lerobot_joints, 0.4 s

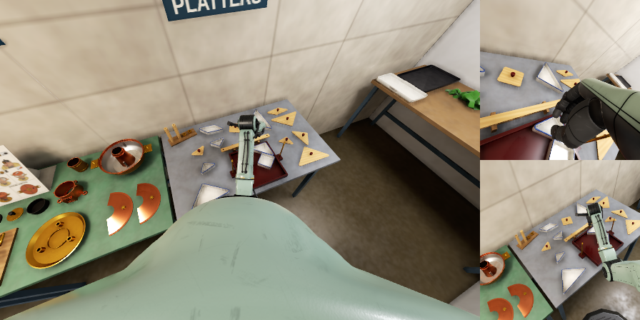R joints 4 22 96 -15 -84 22, 703 -82 1004, 0 0 -100, 87 -49 0, 13, tips 20 41 148, 31 74 149, 8 73 149, -13 49 79. Torso joints 750. Base. Camera 99 -1 1716, 54 -1 -84, -1 -100 0
{"j1.pos": 4.4, "j2.pos": 22.3, "j3.pos": 96.3, "j4.pos": -14.7, "j5.pos": -84.2, "j6.pos": 21.7, "grip.pos": 11, "thumb_x.pos": 19.8, "thumb_y.pos": 41.1, "thumb_z.pos": 147.6, "index_x.pos": 30.7, "index_y.pos": 73.5, "index_z.pos": 149.0, "middle_x.pos": 7.9, "middle_y.pos": 73.2, "middle_z.pos": 148.8, "ring_x.pos": -13.4, "ring_y.pos": 48.6, "ring_z.pos": 78.9, "t1.pos": 750.2, "forward.pos": 0.0, "left.pos": 0.0, "turn_left.pos": 0.0}

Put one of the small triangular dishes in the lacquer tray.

{"j1.pos": -8.0, "j2.pos": 24.2, "j3.pos": 91.6, "j4.pos": -28.5, "j5.pos": -91.1, "j6.pos": 45.4, "grip.pos": 16, "thumb_x.pos": 19.9, "thumb_y.pos": 37.2, "thumb_z.pos": 148.1, "index_x.pos": 31.2, "index_y.pos": 74.6, "index_z.pos": 150.0, "middle_x.pos": 8.2, "middle_y.pos": 74.4, "middle_z.pos": 149.7, "ring_x.pos": -13.4, "ring_y.pos": 48.4, "ring_z.pos": 80.0, "t1.pos": 750.2, "forward.pos": 0.0, "left.pos": 0.0, "turn_left.pos": 0.0}
